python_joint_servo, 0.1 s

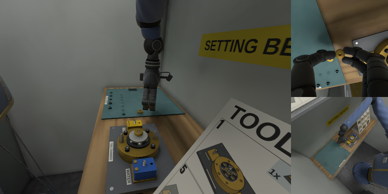R joints 121 36 -125 115 -65 15 -66, 700 -200 67, 1 0 -100, -63 -77 0, 17, tips 0 -22 158, 15 18 160, -15 18 160. Torso joints 617. Camera 394 -649 328, 49 79 -37, 86 -51 5
arm.servo_j([2.109, 0.630, -2.187, 2.010, -1.141, 0.258, -1.151])
arm.gripper.move(0.017)
arm.move_thumb(0.000, -0.022, 0.158)
arm.move_index(0.015, 0.018, 0.160)
arm.move_middle(-0.015, 0.018, 0.160)
torso.move(0.617)

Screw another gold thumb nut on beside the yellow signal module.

arm.servo_j([2.127, 0.669, -2.185, 2.062, -1.153, 0.260, -1.455])
arm.gripper.move(0.002)
arm.move_thumb(0.000, -0.019, 0.157)
arm.move_index(0.015, 0.016, 0.159)
arm.move_middle(-0.015, 0.016, 0.159)
